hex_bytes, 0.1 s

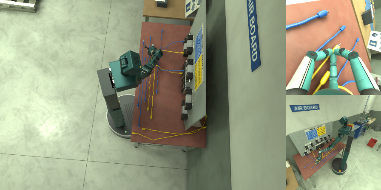R 160 2104 1195, 7 62 78, 89 -39 23, 3, tips 0 -11 152, 9 5 152, -7 4 150. Base. Camera 2122, 3 95 30, 100 -3 0

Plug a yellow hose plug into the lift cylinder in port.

8108037F7800800800E928008008008008008007F280E801800800800
